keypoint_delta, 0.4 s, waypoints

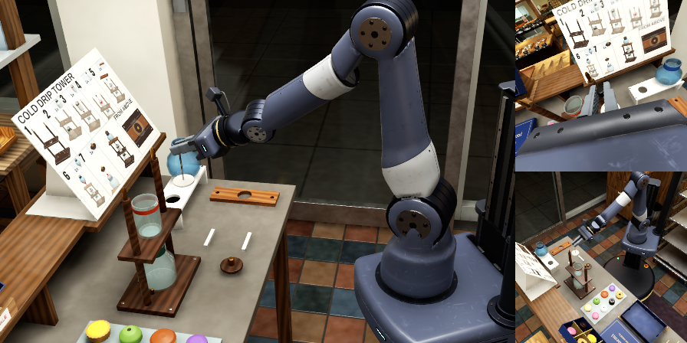R -222 703 1238, -84 42 34, 37 0 93, 13. Base. Camera 1031, -3 53 85, 100 7 0

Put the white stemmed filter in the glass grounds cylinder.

R493470456504499515496499492 B500500500
